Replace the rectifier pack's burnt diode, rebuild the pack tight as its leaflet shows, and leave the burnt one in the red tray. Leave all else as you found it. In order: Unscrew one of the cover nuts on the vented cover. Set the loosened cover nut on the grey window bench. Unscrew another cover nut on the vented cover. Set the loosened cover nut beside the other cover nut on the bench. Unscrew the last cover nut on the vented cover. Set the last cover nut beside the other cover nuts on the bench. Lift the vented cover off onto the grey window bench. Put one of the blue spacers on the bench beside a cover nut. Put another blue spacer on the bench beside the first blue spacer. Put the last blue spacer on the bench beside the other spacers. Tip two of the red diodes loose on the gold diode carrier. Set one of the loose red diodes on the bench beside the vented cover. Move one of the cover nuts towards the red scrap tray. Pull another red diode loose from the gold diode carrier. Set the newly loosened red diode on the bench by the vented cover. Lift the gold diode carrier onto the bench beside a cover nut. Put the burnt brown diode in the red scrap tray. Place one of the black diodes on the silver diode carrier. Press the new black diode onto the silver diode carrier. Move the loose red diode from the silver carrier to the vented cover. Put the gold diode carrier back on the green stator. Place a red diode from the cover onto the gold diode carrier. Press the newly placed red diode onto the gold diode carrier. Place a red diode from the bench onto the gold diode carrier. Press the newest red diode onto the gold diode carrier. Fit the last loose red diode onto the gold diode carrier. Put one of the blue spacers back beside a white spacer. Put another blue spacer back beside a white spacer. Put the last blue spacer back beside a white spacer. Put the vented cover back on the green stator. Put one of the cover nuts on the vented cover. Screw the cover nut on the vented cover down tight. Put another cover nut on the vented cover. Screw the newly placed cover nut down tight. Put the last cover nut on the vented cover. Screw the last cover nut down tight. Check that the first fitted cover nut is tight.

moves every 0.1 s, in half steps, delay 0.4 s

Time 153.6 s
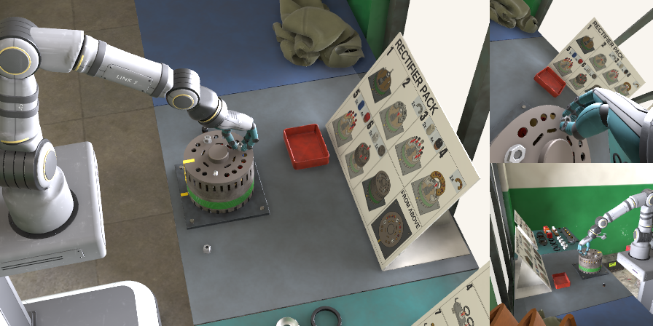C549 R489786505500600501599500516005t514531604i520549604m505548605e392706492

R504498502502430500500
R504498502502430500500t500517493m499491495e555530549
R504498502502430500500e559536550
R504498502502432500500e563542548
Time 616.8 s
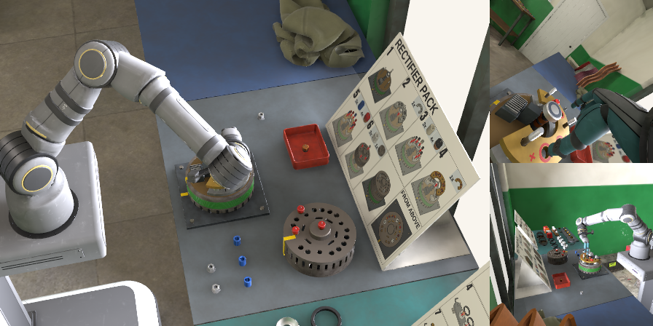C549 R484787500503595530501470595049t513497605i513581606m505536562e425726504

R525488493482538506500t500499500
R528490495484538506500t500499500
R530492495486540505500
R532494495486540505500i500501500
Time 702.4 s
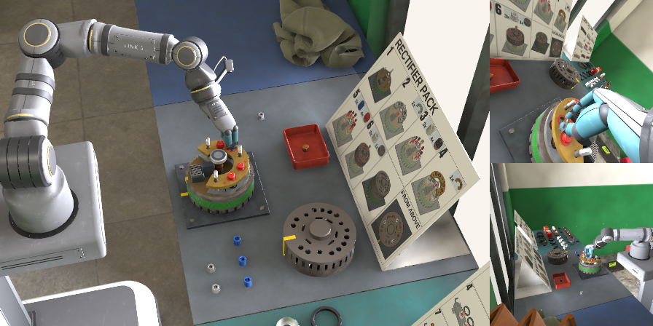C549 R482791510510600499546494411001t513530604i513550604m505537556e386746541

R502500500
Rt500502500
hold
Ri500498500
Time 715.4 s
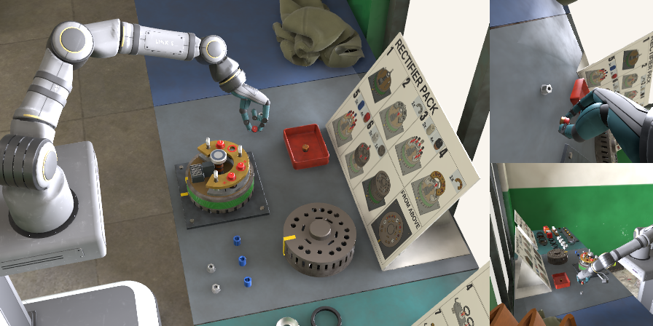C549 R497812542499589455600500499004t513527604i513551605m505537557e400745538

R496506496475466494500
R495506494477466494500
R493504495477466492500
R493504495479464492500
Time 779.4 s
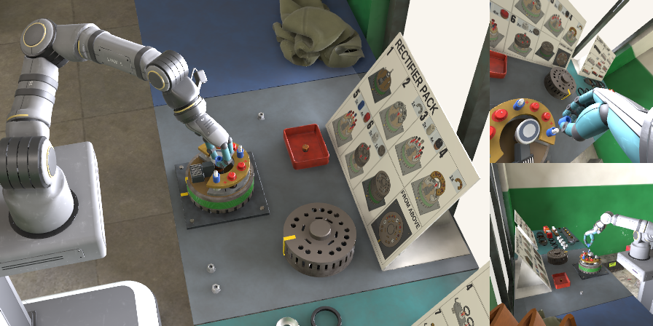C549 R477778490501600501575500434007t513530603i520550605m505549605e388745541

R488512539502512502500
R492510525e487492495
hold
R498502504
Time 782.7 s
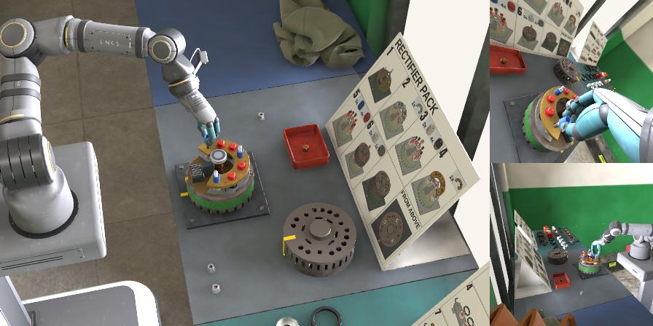C549 R471786510501600500560500420007t512530604i520550605m505549605e375744540

R502518498
R502516498
R502512498
R502510498
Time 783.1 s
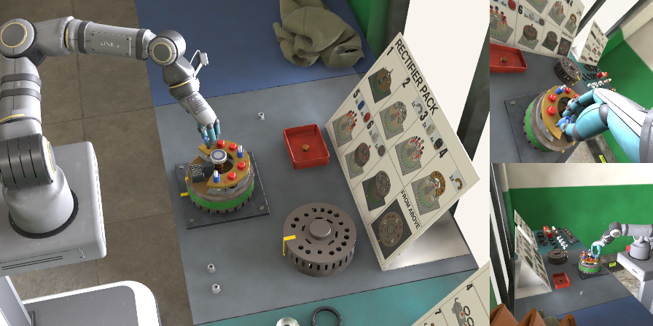C549 R471787510501600500560500420007t512530604i520549605m505549605e375744540

R502508496
hold
Rt500512496
hold
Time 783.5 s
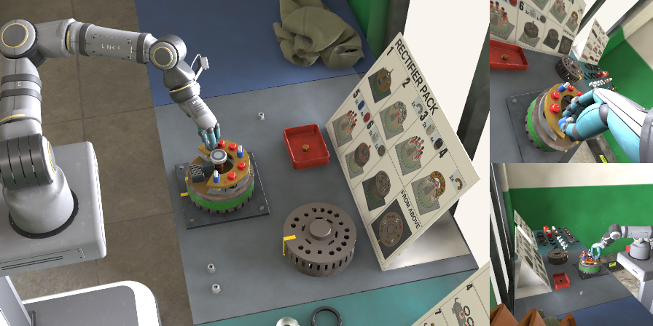C549 R471790510501600500560500420007t512530604i520549605m505549605e375745541

hold
Rt500506498i500498499m500497499
Rt499500500i500499500m500500501
Rt500499500i500501500m500501500
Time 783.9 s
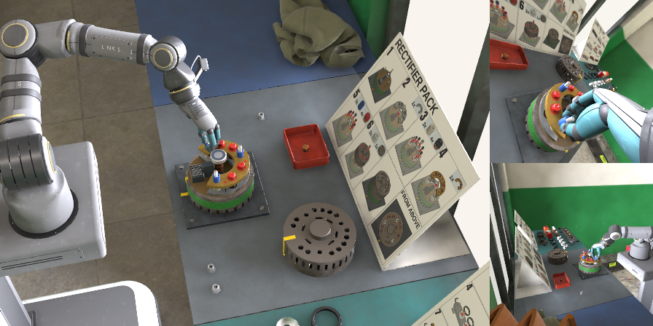C549 R471791510501600500560500420007t512529604i520549605m505549604e375745541

Rt500499500i500502500m500502500
Rt500499500i500503500m500503500
Rt500498500i500503500m500505500
R502502498t500497499i500504500m500506500
Rt500497500m500507501
Rt500499500m500508502
Rm500509502
Rm500509502
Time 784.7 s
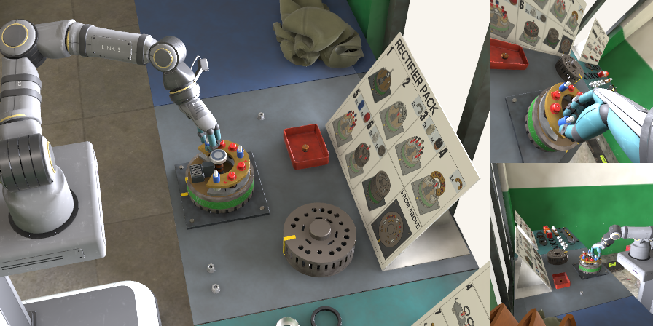C549 R471791510501600500560499420012t512526604i520552605m505549604e375745541

Rm500510502
Rm500510503
Rm500511503
hold
Rm501511503
Rm501512503
hold
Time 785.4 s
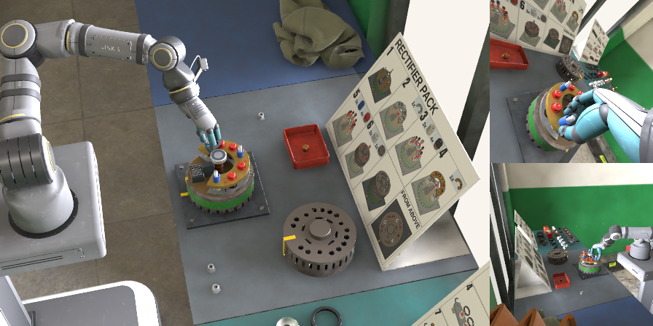C549 R470791511501600500560499420017t512524604i520555605m505552604e375746541

R505498493m501512503
R505492493m501512503
R505482493m500513503
R504472496
R506464495500496500500
R506458495500494500500m500507501
R509456491500490500500t500496500i500503500m500498498
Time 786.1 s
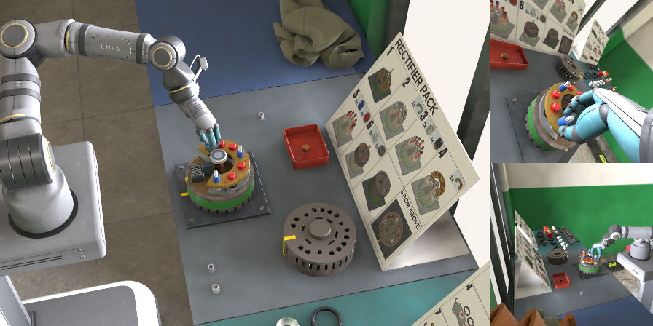C549 R470790510501600500559499420017t512524604i520555605m506554605e375745541

R515458486500486502500m500495498
R517468486502488500500t501496500m500495498
R511482491500492500500i500502500
R504494496m500498500
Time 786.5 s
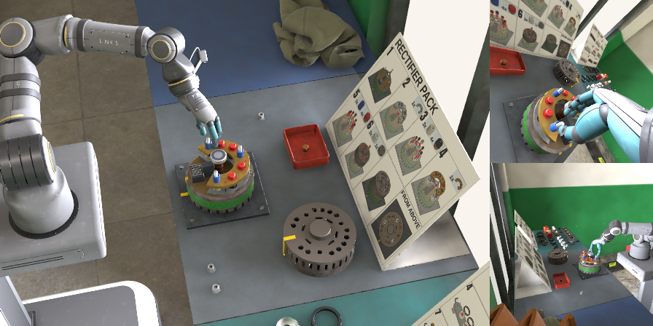C549 R471783510501600500561499421023t512524604i520555605m505565607e375743540

hold
hold
R515498484502498500500t500498500i500502500m500502500
R529498469502496500500t500496500i500504500m500504500
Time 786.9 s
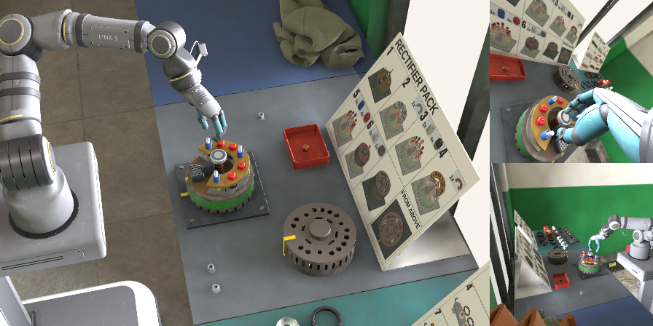C549 R473778508501600500567500425026t513520604i520558605m505560605e376739538

R549496447500494500500t500496500m500505500
R564496433500492500500m500503500
R573496426500490500500t500495500i500504500m500504500
R577496426500488500500t500497500m500502500e581472470
R577498426500488500500t500494500i500506500m500505500
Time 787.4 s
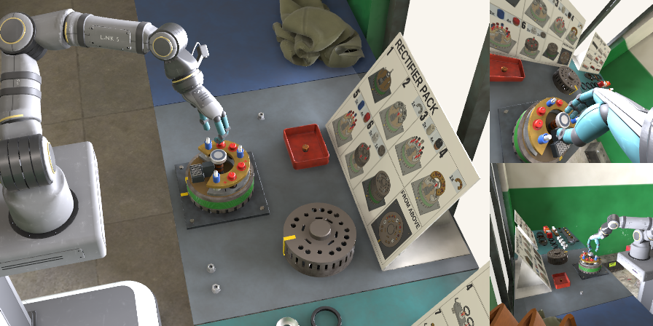C549 R475778506501600501568500426029t513519604i520560605m505560605e378737537

R579502428500488498500t500498500i500502500m500502500
R579508430502488498500t500493500i500506500m500506500
R581514431502488498500t500498500i500502500m500502500
R582520433500488498500t500493500i500507500m500507500
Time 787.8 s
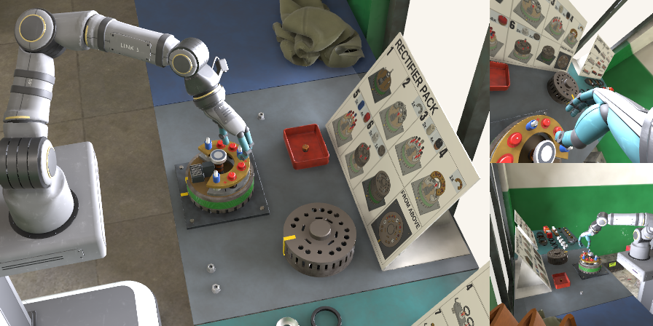C549 R488777493500600501572500430038t512514604i520565605m505565605e392731532

R582526435500488498500t500498500i500501500m500502500
R582530439500488498500t500494500i500505500m500506500
R580534440500488498500
R578538440500490498500
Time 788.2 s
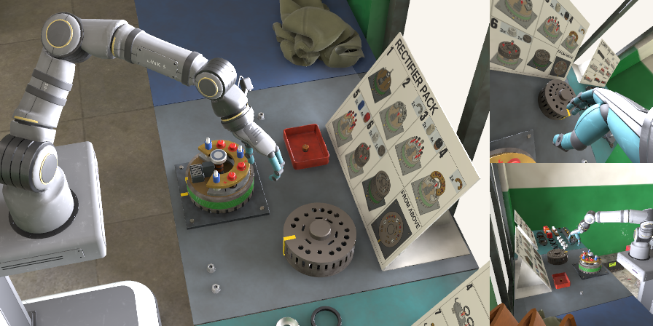C549 R502779481500600501577501436048t512509604i520570605m505570605e407728524

R575542444502490498500
R560550454502492498500
R543556466
R522548482500496498500
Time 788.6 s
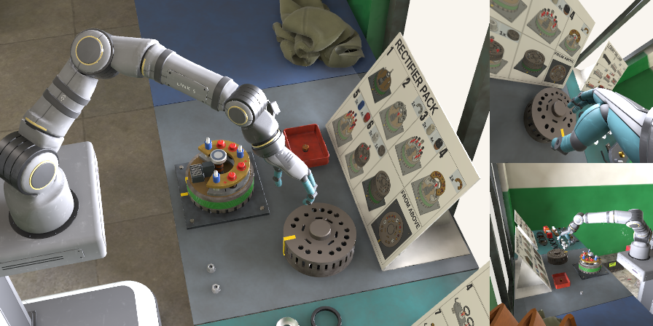C549 R517784469500600500581500442058t512504604i520575605m506575605e423731514

R509536493
R502520498
hold
hold
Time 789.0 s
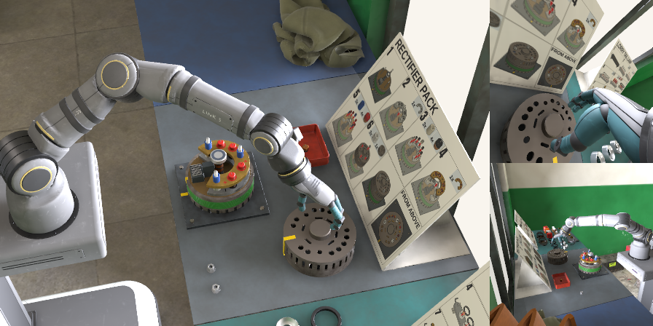C549 R529793460500600501584500446061t512503604i520576605m506576605e434738505

hold
hold
hold
R500502500
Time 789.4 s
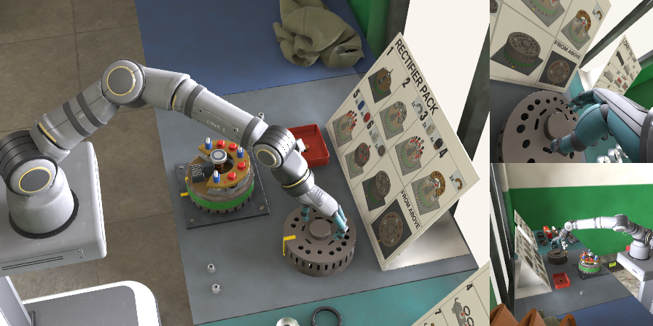C549 R530797459501600501585499447061t512503604i520576605m506576605e435740504

R500506500
R500510502
R498514502
R498516500
R498516500
R500512500
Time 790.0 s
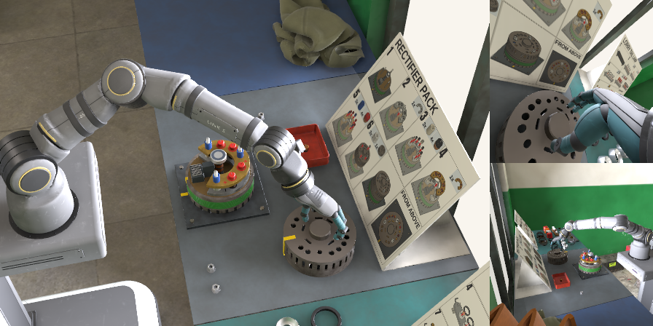C549 R530798459501600501585499447061t512503604i520576605m506576605e435740504

R500510500
hold
hold
hold
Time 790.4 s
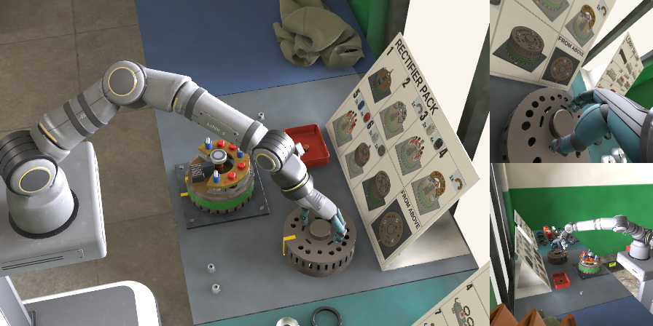C549 R530801460501600501585499447061t512503604i520576605m506576605e435741505

Rt500505500i500496500m500497500
Rt500510500i500490500m500492500
Rt500514500i500487500m500488500
Rt500513500i500487500m500488500
Rt500499500i500493500m500488500
Rt501507499i499496500m500497499
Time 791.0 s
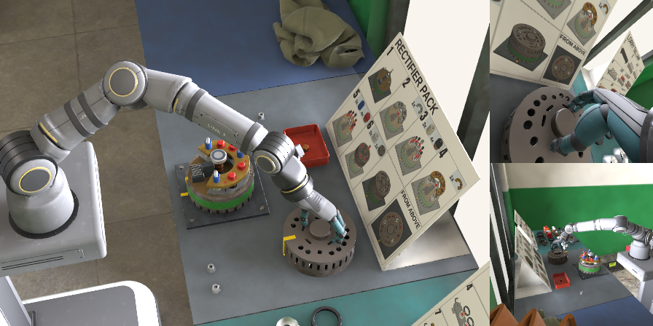C549 R530802460501600501585499447060t512503604i520575605m506576605e436741505

Rt503528493i498487497m499490496
Rt504540487i498484496m499487495
Ri498483496m499486495
Rt504538486i498479494m500483494
